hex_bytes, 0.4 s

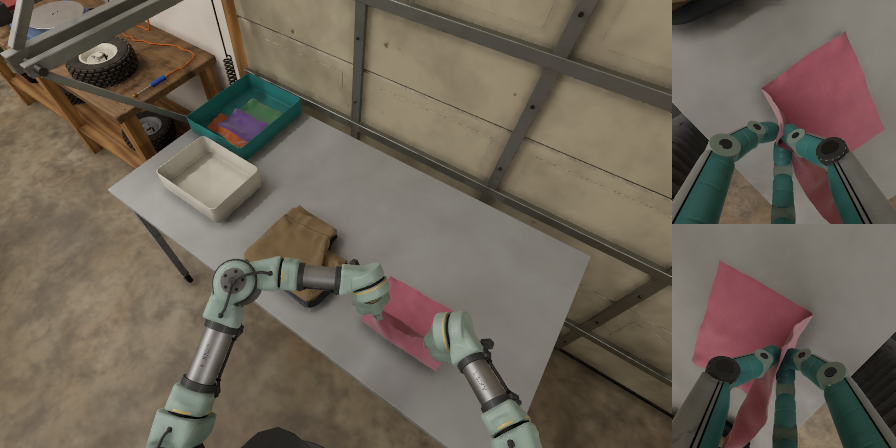R 260 973 280, 12 98 17, -58 21 -79, 0, tips 0 -11 148, 4 4 148, -5 5 148. L 94 978 392, 12 98 17, 58 -20 79, 3, tips 0 4 149, 10 -8 148, -10 -7 148. Base. Camera 1959, 0 83 56, 100 0 0

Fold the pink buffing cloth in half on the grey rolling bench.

80B9537B4800800800FFF8008008008008008008008008008006B07AC800800800FFF80080080080080080080080080095580C805
